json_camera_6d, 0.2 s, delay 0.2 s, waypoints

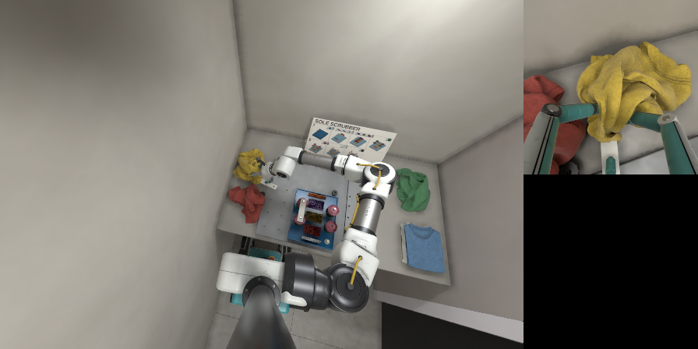R -40 -13 1159, -48 5 88, 81 -37 46, 61, tips 0 -3 198, -16 6 187, -78 45 198. Base. Camera 1918, 0 -40 -91
{"arm": {"position": [-0.040, -0.013, 1.159], "rotation": [-0.346, -0.929, -0.135, 0.806, -0.367, 0.465], "gripper": 0.061, "thumb": [0.000, -0.003, 0.198], "index": [-0.016, 0.006, 0.187], "middle": [-0.078, 0.045, 0.198]}, "base": [0.000, 0.000, 0.000]}

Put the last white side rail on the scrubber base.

{"arm": {"position": [-0.043, -0.011, 1.166], "rotation": [-0.319, -0.933, -0.168, 0.795, -0.360, 0.488], "gripper": 0.067, "thumb": [0.000, 0.005, 0.194], "index": [-0.012, -0.006, 0.186], "middle": [-0.085, 0.049, 0.197]}, "base": [0.000, 0.001, 0.001]}
